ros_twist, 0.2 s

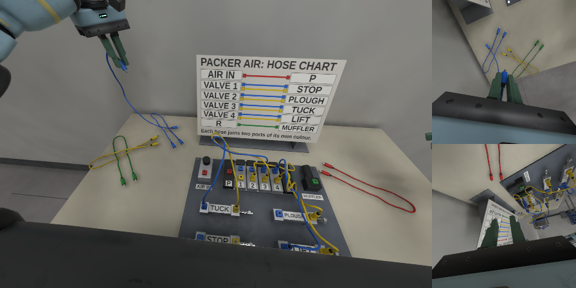R 464 -519 252, 26 70 -67, -94 34 0, 25. L 616 336 349, -1 -1 -100, -84 54 0, 12. Base. Head 5 50. Camera 175 7 523, 64 6 -76, 9 -100 0

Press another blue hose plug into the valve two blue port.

right_twist: {linear: {x: 0.000, y: 0.000, z: 0.000}, angular: {x: 0.00, y: 0.00, z: 0.00}}
right_gripper: {position: 0.025}
left_twist: {linear: {x: -0.010, y: 0.007, z: 0.124}, angular: {x: 0.38, y: -0.27, z: -0.59}}
left_gripper: {position: 0.000}
cmd_vel: {linear: {x: 0.000, y: 0.000}, angular: {z: 0.00}}
head: {pan: 0.00, tilt: 0.00}
